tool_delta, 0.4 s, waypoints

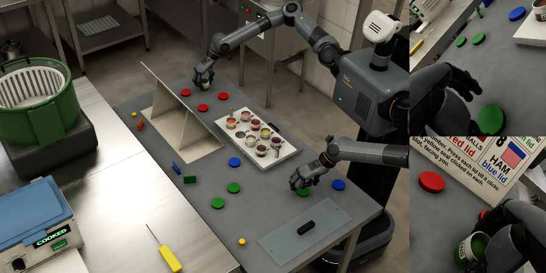R -40 1313 1783, 0 100 0, -86 0 -50, 38, tips 17 18 124, 26 73 125, 6 72 125, -13 42 57. L 340 1301 1110, -1 100 0, 98 1 18, 65, tips 17 -6 124, 27 -88 125, 6 -88 125, -13 -40 66. Base. Camera 1349, -2 68 73, 100 3 0

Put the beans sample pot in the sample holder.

R501500482500500500485t501511498i500494499m500494499r500501500 L500500500500500500501t500500500i500500500m500500500r500500500 B500500500
